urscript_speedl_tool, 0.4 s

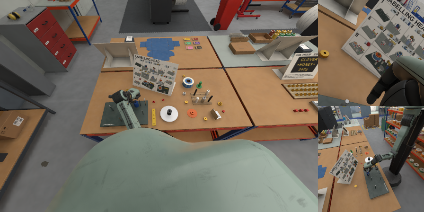R -207 739 498, 2 100 4, 32 -5 95, 11, tips 20 35 149, 21 78 150, 8 52 86, -13 48 78. Base. Head -26 59. Camera 859, 0 86 51, 100 0 0

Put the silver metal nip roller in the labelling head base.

speedl(in_tool([-0.087, 0.039, -0.054, 0.00, 0.00, 0.00]), a=5)
rq_move(226)
set_thumb([0.000, -0.003, 0.000])
set_index([0.000, 0.000, -0.002])
set_middle([0.000, -0.002, 0.006])
set_ring([0.000, 0.000, 0.002])
set_base([0.000, 0.000, 0.000])
set_head([0.00, 0.00])
